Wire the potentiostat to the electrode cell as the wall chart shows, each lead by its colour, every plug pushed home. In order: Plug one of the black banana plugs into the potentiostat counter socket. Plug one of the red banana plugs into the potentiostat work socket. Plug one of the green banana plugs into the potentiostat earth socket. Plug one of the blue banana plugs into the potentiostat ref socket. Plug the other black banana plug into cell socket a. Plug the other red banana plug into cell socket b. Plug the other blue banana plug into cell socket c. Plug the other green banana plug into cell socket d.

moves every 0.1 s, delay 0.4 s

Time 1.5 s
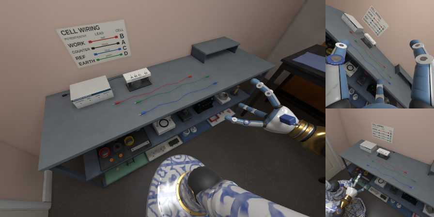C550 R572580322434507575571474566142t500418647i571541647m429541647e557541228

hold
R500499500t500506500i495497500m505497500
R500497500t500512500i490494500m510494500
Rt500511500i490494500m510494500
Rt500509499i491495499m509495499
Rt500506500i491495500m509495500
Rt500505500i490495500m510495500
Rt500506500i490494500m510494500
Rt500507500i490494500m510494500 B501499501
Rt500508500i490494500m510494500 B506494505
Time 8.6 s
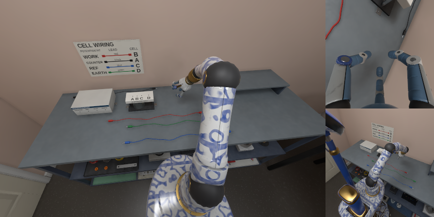C550 R525648415462585537502461592046t500469647i527516646m473516646e540552320

R468504528506507517500e524540515
R479498526506508516500e523537511
R487494524505509515500e521533507
R494493521504509513500e518528505
R498494517503508510500e515523503
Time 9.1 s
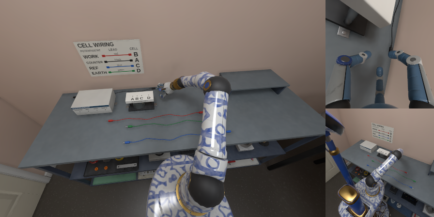C550 R497662432443568546517455588046t500469647i527516646m473516646e550575336

R500495513502506507500
R501496508502504505500
hold
hold
hold
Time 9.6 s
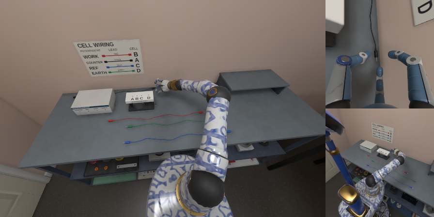C550 R492659444437551558539456581046t500469647i527516646m473516646e559590340

R500500500
hold
hold
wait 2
R499502502
R496505506
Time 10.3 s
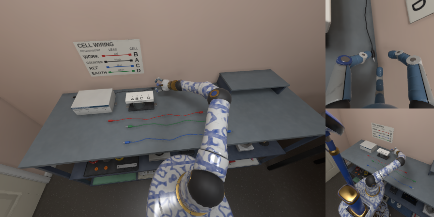C550 R492658445437548561542456579046t500469647i527516646m473516646e561594340

R492509511500501500500
R489514516499502500500
R488517519499503500500
R487518519
R487519517501502500500
R488519514
R493516509
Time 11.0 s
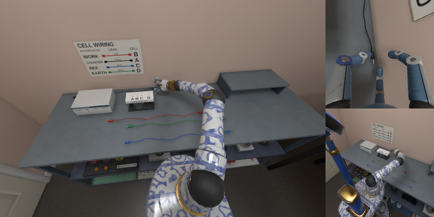C550 R489661449437548561543456579046t500469647i527516646m473516646e555598343

R497510504
R499504501
hold
R500500500
hold
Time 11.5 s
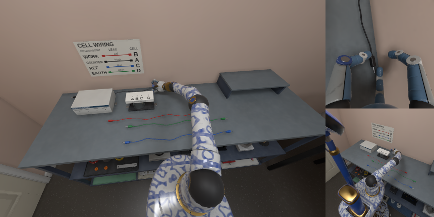C550 R483672458439549562545457578046t500469647i527516646m473516646e543610347

hold
R499502503
R499504506500501500500
R499506505
R499505503
hold
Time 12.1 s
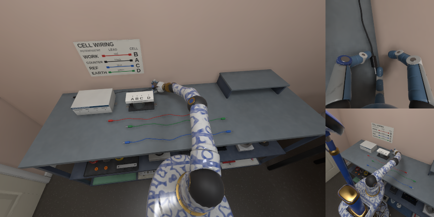C550 R483673458439548563545456578046t500469647i527516646m473516646e542612347

hold
Rt500498501m498499501
R500504501m497499501
Rm497498501
Rt500497501
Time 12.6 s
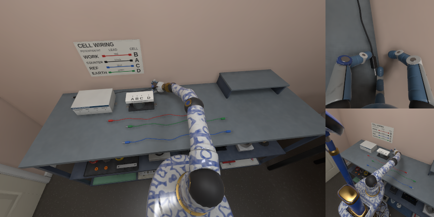C550 R482674461439548563546456577044t500470646i527516646m475516646e539615348

Rm496498501
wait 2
R500503501t500505500i496497500m503496500
R500502500500501499500t500511500i491495500m509493500
R500502500t500512500i490494500m510493500
R500501500500501500500t500512500i490494500m510493500
R501501500t500510500i489494500m509494500
Rt500501500i498499500m502499499
Rt500504497i494497496m508495495
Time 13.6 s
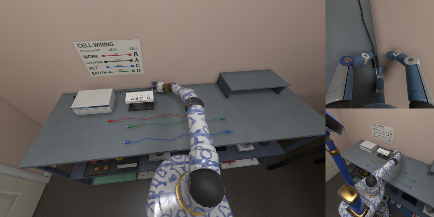C550 R482674460440549564546456577032t500477647i522512647m480513647e539614348

R500500500t500510493i489494491m514490489
Rt500515491i484491488m518488487
Ri489493492m514488490
Rt500514493i494496497m512487492
R500499500t500512495i498498500m508488495
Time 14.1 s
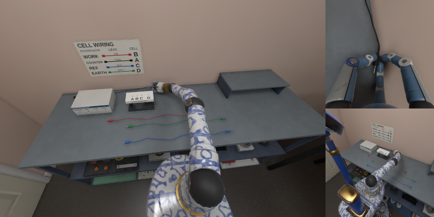C550 R482675460440549564547456577015t500484647i512507646m487509647e539614348

R501493500t500509496i500500501m505489496
R505486499m505488495
R519482497
R533482493t500510495m506487494
R544486488t500511495i499499499m507487494
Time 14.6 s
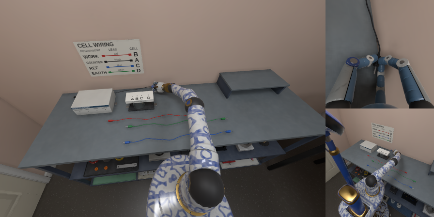C550 R482675460440549564547456577004t500486645i503502640m491509645e539614348

R549491483t500512494i496498498m508485493
R552495479499501500500t500514492i495497496m510485491
R552497477499502500500i495497497m511485491
R551497475500503500500t500515492
R550498474499504500500m511485491
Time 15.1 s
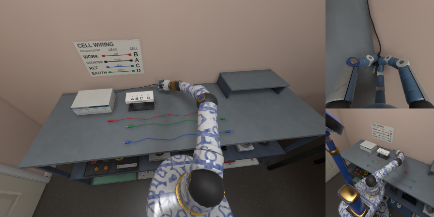C550 R498667456441549564547456576004t500486646i503502640m491508645e552605345

R550498473499504500500
R549499473499505500500
R549499472499506500500
R549499471499506500500
R549499471499506500500m511484491
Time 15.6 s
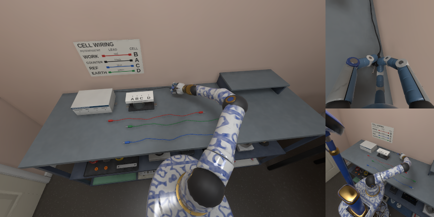C550 R525666443445549568552457574003t500486646i501501639m490507645e577597333

R548499471500506500500
R548499471500507500500
R549499471499507499500
R548500471499507500500
R547500471500508500500
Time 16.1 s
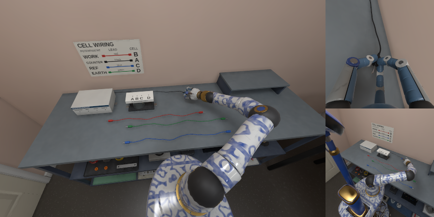C550 R551665427454550573560457568003t500486646i501500639m489507645e596594316

R547499470500508500500
R547499470500508500500i498498498m510484491
R547500471500508500500
R547500471500508500500
R547499470500507500500
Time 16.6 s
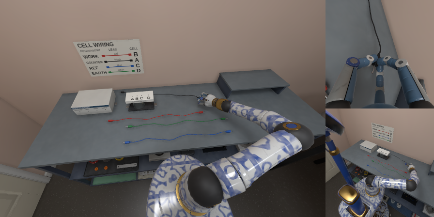C550 R577665411465551579569457558003t500486646i501500639m489507645e608592295

R546500470500507500500
R547500471500507500500
R547500470501507500500e501497473
R548501470501507500500e500497475
R548500470501507500500e500499477
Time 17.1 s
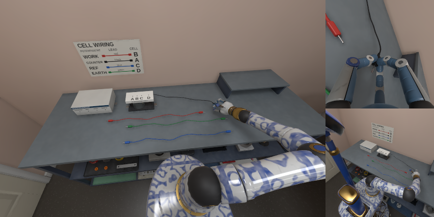C550 R602665395476551583576457548003t500486646i501500639m489507645e613591275

R547501471500506500500e500501479
R547501471500506500500t500516491m510483490e500502483
R547501470501506500500e500503485
R547502470501505500500
R548503471501504500500
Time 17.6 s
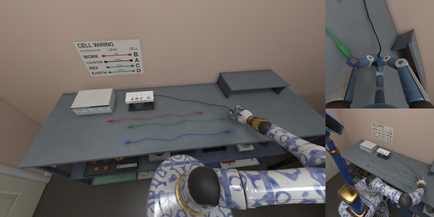C550 R625665380486550586582457538003t500486646i501500639m489507645e614590261

R546506472
R542512475500502500500
R534517480
R521518488
R509515495
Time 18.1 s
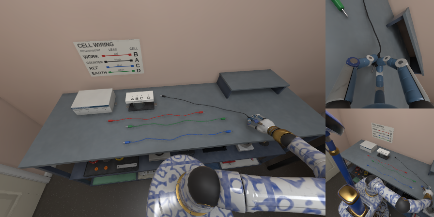C550 R653666361494548587585456530003t500486646i501500638m488506645e614592254

R502508499
hold
hold
hold
hold
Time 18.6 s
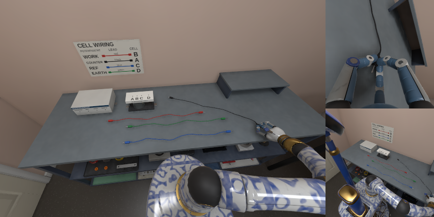C550 R665674354495549587585457529003t500486646i501500638m488506645e616601254

hold
Rt500512494i499499499m508488493
R500499500t500504498i500499500m503496498
R500498500t500499500i501500500m499500500
R499497500t500499500i501501500m499500500
R498491501t500499500i502502501m499500500
R496483502t500498500i503502501m498500500
R485472507t500494500i508505503m495502500
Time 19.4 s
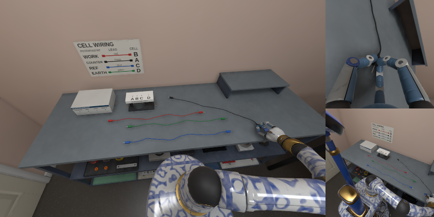C550 R665674354495549587585457529004t500485646i501499638m488507646e616601254

R473465514500499500500t500489500i515509505m490506500
R462467519499496499500t500492500i516510506m492505500
R455473523498492499500i513508504
R451479525497489499500i508505503
R449482526496487498500i505503502m499501501
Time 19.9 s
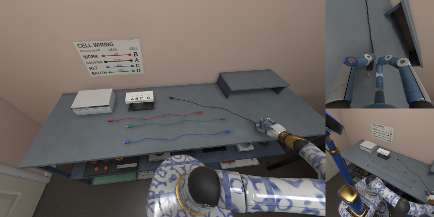C550 R660665356496549587585456528014t500480646i506503640m484509646e614595253

R449486526496485498500
R448489526497484499500
R448491527497483499500
R448492527497482498500
R447494527497481498500
